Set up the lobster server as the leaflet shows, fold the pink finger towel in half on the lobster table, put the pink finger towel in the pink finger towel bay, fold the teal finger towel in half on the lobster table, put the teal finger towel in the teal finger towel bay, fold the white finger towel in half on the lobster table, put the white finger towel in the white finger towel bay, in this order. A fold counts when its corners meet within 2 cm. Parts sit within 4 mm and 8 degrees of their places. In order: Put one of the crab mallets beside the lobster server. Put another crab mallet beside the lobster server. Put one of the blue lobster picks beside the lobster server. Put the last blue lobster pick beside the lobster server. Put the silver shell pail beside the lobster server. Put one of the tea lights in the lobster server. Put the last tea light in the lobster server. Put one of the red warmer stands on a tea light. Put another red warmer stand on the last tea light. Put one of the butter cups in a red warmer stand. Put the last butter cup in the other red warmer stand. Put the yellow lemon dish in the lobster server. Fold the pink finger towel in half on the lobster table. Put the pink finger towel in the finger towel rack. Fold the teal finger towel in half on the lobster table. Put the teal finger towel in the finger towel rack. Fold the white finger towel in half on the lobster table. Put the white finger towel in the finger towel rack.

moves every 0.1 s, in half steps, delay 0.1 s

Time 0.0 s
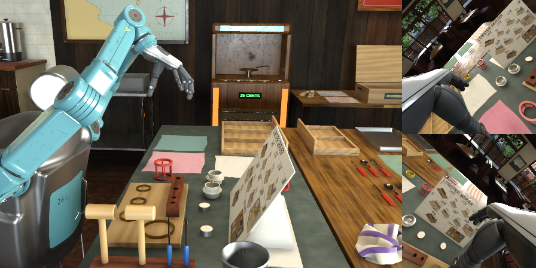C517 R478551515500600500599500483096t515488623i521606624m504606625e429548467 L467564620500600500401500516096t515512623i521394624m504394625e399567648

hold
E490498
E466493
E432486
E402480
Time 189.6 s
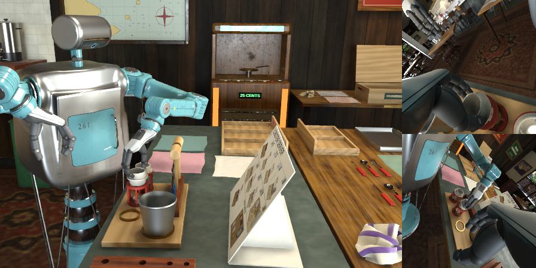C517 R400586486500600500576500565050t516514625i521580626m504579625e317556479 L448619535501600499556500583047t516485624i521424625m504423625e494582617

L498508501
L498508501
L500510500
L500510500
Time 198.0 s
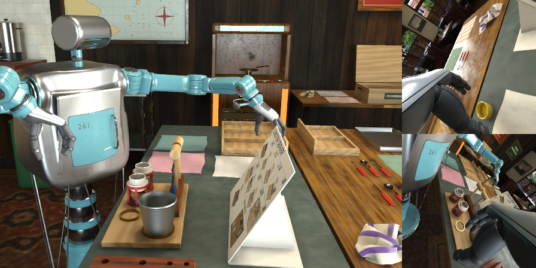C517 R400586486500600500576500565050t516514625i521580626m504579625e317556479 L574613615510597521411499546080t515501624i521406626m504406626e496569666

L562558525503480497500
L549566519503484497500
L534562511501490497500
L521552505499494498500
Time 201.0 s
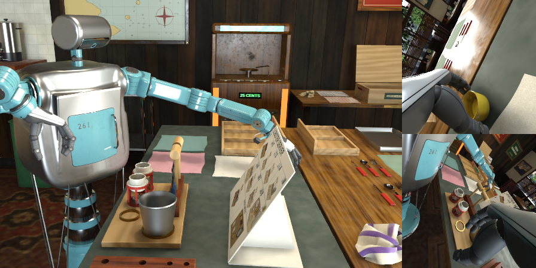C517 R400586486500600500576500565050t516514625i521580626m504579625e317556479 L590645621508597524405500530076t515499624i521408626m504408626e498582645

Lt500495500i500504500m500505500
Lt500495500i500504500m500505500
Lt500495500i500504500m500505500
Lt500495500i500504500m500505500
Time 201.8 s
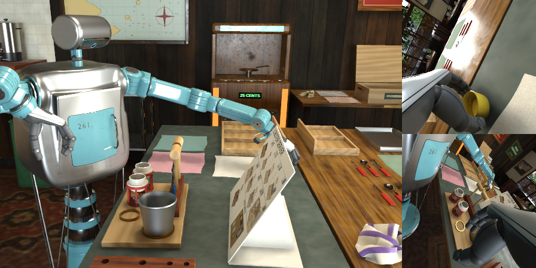C517 R400586486500600500576500565050t516514625i521580626m504579625e317556479 L590645621508597524405500530054t515488624i521418626m504419626e498582645

Li500505500
Li500501500
Lt500494500i500502500m500503499
Lt501489499i500504499m500504499
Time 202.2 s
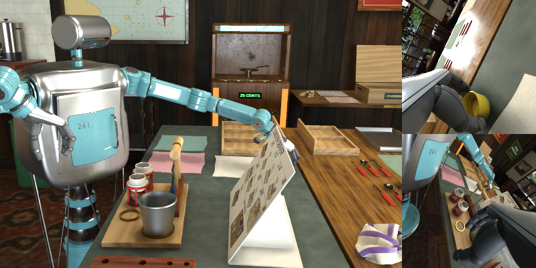C517 R400586486500600500576500565050t516514625i521580626m504579625e317556479 L590645621508597524405500530051t515487624i521422625m504421625e498582645

Lt501486499i500507499m500505499
hold
Lt500487499i500508499m500506499
L500496500
L498492501
L498486501
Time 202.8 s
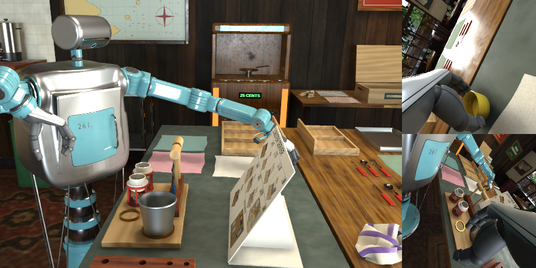C517 R400586486500600500576500565050t516514625i521580626m504579625e317556479 L589644621508597524405500530050t515487624i521422625m504421625e498581646

L497480499
L496470499
L492460501
L484446497500502500500
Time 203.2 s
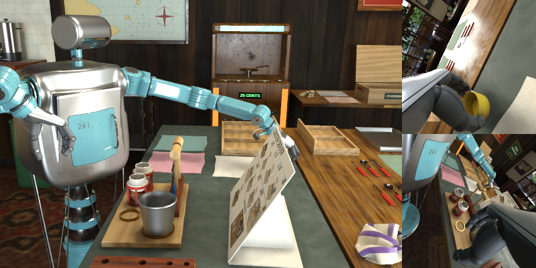C517 R400586486500600500576500565050t516514625i521580626m504579625e317556479 L588638621508597525405500530050t515487624i521422625m504421625e498579650

L475436490500506500500e500470547
L459434480500510500500
L446438473501512502500
L439442466501514502500
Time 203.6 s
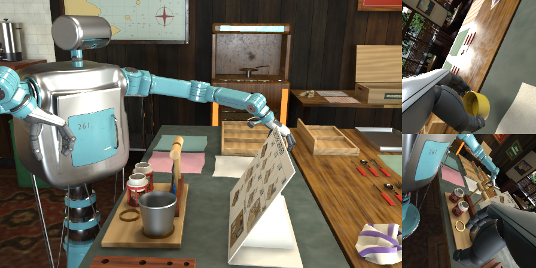C517 R400586486500600500576500565050t516514625i521580626m504579625e317556479 L580624617510596524407501536050t515487624i521422625m504421625e497574661

L436444463500516500500
L435446461500516500500
L435448461499518503500
L435448461499518503500
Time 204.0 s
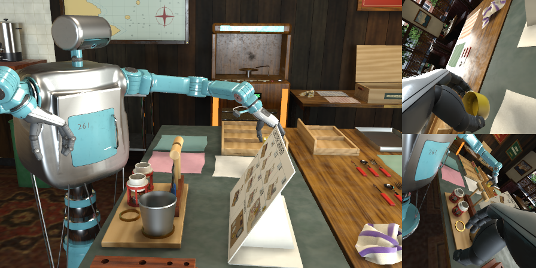C517 R400586486500600500576500565050t516514625i521580626m504579625e317556479 L567613609513596523412501547050t515487624i521422625m504421625e496570668

L434446462501516502500
L434444462501516502500
L433446460501518502500
L435446459501518502500e502480499
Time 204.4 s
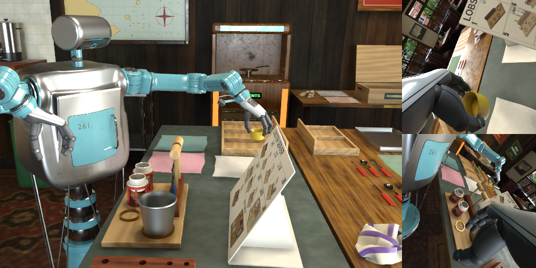C517 R400586486500600500576500565050t516514625i521580626m504579625e317556479 L553601601516596521418501558050t515487624i521422625m503421625e495567670

L435448459501516502500
L435448461498516501500
L435450459498516501500
L433458456501516502500
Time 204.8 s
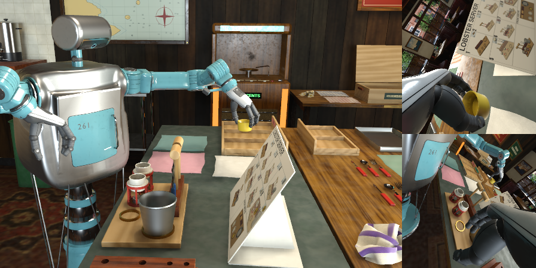C517 R400586486500600500576500565050t516514625i521580626m504579625e317556479 L539590593519597519426501567050t515487624i521422625m503421625e496564668

L430470451501516502500
L428480445501514502500
L428488445500514500500
L429492444500514500500e512492456
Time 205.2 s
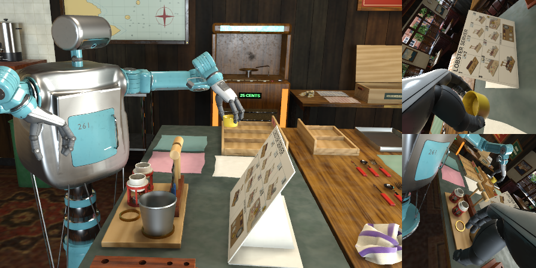C517 R400586486500600500576501565050t516514625i521580626m504579625e317556479 L524586581520596517434501575050t515487624i521422625m503421625e499563661

L429492444500512500500e511488454
L428492445501512502500e510492445
L425494444501514502500
L425496444500514500500
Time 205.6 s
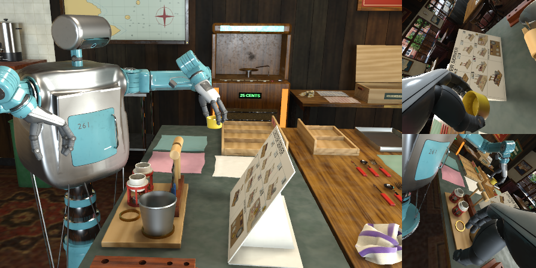C517 R400586486500600500576501565050t516514625i521580626m504579625e317556479 L508584570521596515441500581050t515487624i521422625m503422625e501561649

L427494443500512500500
L429492442500512500500
L427492443501514502500
L428494445501514502500
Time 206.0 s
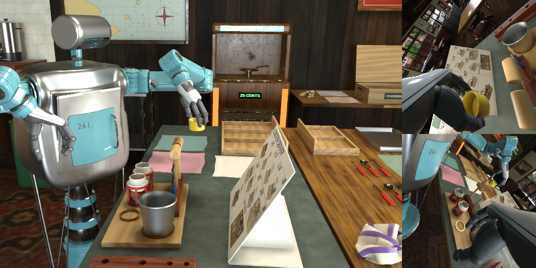C517 R400586486500600500576501565050t516514625i521580626m504579625e317556479 L493583557523596513449500586050t515487624i521422625m503422625e501560634

L429494444498512501500e491488431
L431498442498512501500e482484426
L432502439500512500500e477484423
L433506437500510500500e475472430
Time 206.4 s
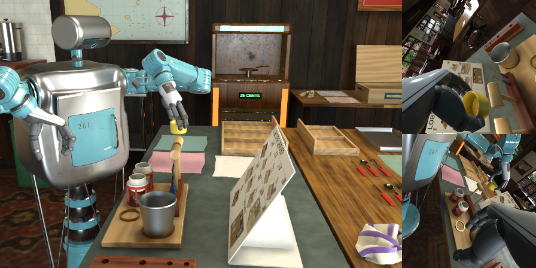C517 R400586486500600500576501565050t516514625i521580626m504579625e317556479 L478582545524596511457500590050t515487624i521422625m503422625e497557618

L435512436498508501500e472474433
L437512435498508501500
L439514435500508500500
L439514435500506500500e461476437
